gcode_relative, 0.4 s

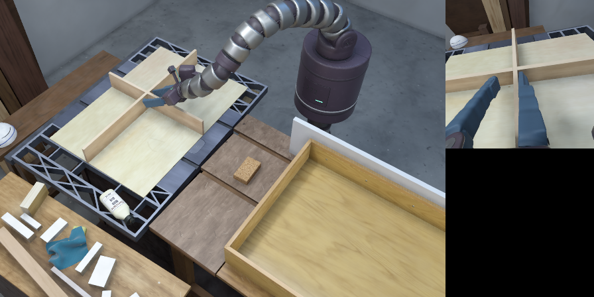R 594 -525 97, 5 -82 -57, -100 -6 0, 53. Camera 1576 565 1502, -51 -38 -78, -60 80 0

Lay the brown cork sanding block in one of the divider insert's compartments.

G91 G1 X4.7 Y58.2 Z52.7 A3.5 B0.3 C8.4 S62.7
